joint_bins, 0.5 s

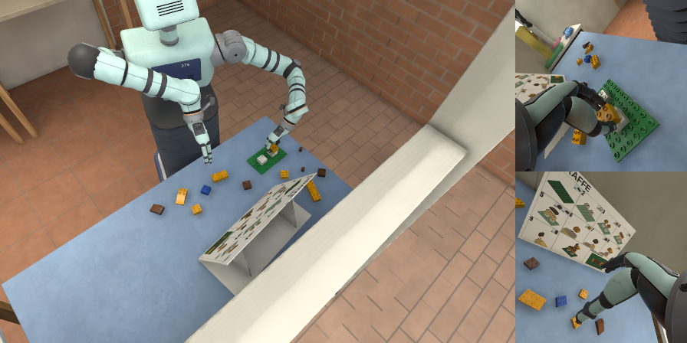R joints 142 41 -110 113 -116 71 -97, 484 3 246, 0 0 -100, 100 0 0, 81, tips 13 -10 103, 18 89 104, 3 89 105. L joints 13 63 -1 115 115 -88 -19, 414 307 53, 1 1 -100, -33 94 0, 27, tips 13 -17 104, 18 -56 106, 3 -57 105. Torso joints 180. Camera 1169 -124 1156, -50 24 -83, 36 93 6

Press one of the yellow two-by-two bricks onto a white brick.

128 128 128 128 128 128 128 255 128 128 128 128 128 128 128 128 128 123 124 132 131 118 132 145 38 128 128 128 128 128 128 128 128 128 128
